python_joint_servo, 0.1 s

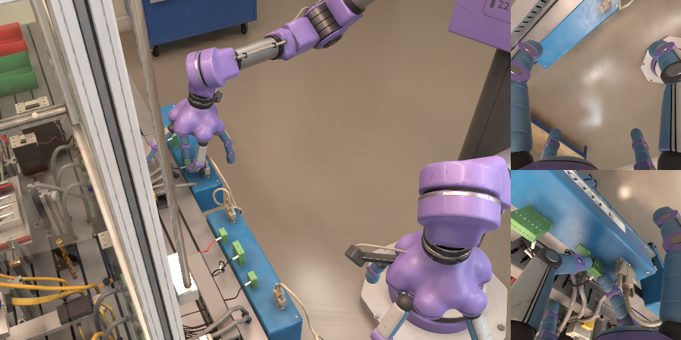R joints 16 36 85 63 -107 -32, 609 -553 44, 23 -12 -97, 47 88 0, 19, tips 0 -21 175, 115 0 177, -1 17 175, -116 0 177. L joints 71 -11 36 46 -139 136, 778 137 260, -1 7 -100, -28 -96 -6, 195, tips 0 110 179, 110 0 179, 0 -110 179, -110 0 179. Camera 1239 211 986, -54 -46 -71, -64 77 -1
right.servo_j([0.280, 0.635, 1.476, 1.106, -1.859, -0.560])
right.gripper.move(0.019)
right.move_thumb(0.000, -0.021, 0.175)
right.move_index(0.115, 0.000, 0.177)
right.move_middle(-0.001, 0.017, 0.175)
right.move_ring(-0.116, 0.000, 0.177)
left.servo_j([1.237, -0.196, 0.634, 0.796, -2.430, 2.366])
left.gripper.move(0.195)
left.move_thumb(0.000, 0.110, 0.179)
left.move_index(0.110, 0.000, 0.179)
left.move_middle(0.000, -0.110, 0.179)
left.move_ring(-0.110, 0.000, 0.179)

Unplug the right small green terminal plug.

right.servo_j([0.280, 0.640, 1.482, 1.115, -1.867, -0.555])
right.gripper.move(0.016)
right.move_thumb(0.000, -0.020, 0.175)
right.move_index(0.116, 0.000, 0.177)
right.move_middle(0.000, 0.016, 0.174)
